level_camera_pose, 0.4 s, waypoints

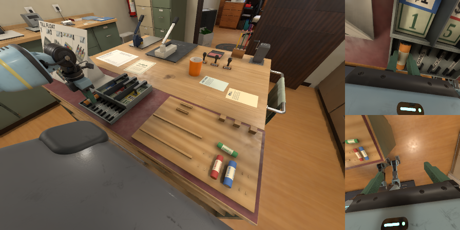R 350 143 -60, 0 100 0, 85 0 -52, 110. L -404 379 436, 0 100 0, 86 0 -52, 24. Base. Head 32 49. Camera 401, 0 75 66, 100 0 0
R587536235500600500585500448110 L399595359500600500586500448024 B500500500 E500500

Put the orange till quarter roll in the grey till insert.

L399595359500600500585500448038 E499500
